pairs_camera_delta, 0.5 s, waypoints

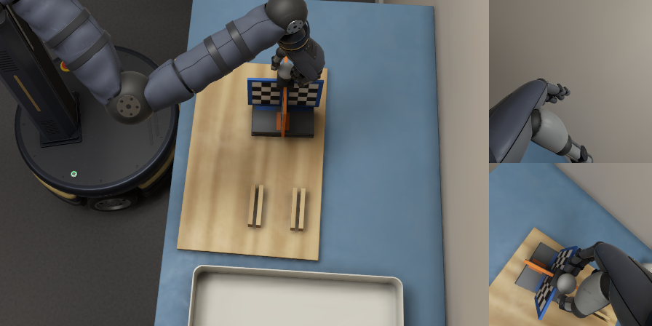R 88 -190 1338, -41 29 87, 91 25 35, 37, tips 15 21 124, 24 72 125, 7 72 125, -10 40 63, -21 39 56. L 40 -643 1345, 59 70 -40, -81 55 -23, 96, tips 15 12 123, 21 -106 124, 4 -106 125, -13 -107 122, -28 -104 102. Camera 1375, -2 -36 -93

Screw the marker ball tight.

R: position x=-1 y=-3 z=+1 rotation rx=-0.7 ry=-22.6 rz=-58.2 grip=+1 thumb thumb_x=+0 thumb_y=+0 thumb_z=+0 index index_x=+0 index_y=+0 index_z=+0 middle middle_x=+0 middle_y=+0 middle_z=+0 ring ring_x=+0 ring_y=+0 ring_z=+4 little little_x=+0 little_y=+0 little_z=+2 | L: position x=+0 y=+0 z=+0
